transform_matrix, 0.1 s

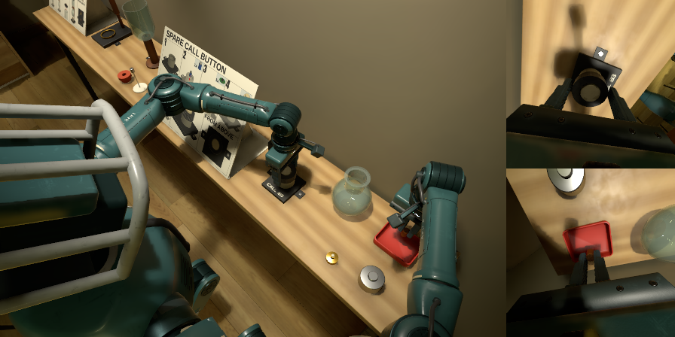R 584 -257 76, 0 0 -100, -6 100 0, 13. L 499 67 59, 0 0 -100, -98 -19 0, 67. Base. Camera 130 -321 817, 33 49 -81, 76 -64 -8
right matrix: -0.998 -0.062 -0.002 0.584 -0.062 0.998 0.001 -0.257 0.002 0.001 -1.000 0.076; gripper: 0.013
left matrix: 0.193 -0.981 0.003 0.499 -0.981 -0.193 -0.001 0.067 0.002 -0.003 -1.000 0.059; gripper: 0.067
base: 0.000 0.000 0.000

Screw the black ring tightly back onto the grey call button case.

right matrix: -0.998 -0.062 -0.002 0.584 -0.062 0.998 0.001 -0.257 0.001 0.001 -1.000 0.077; gripper: 0.008
left matrix: 0.210 -0.978 0.004 0.499 -0.978 -0.210 -0.002 0.068 0.002 -0.003 -1.000 0.059
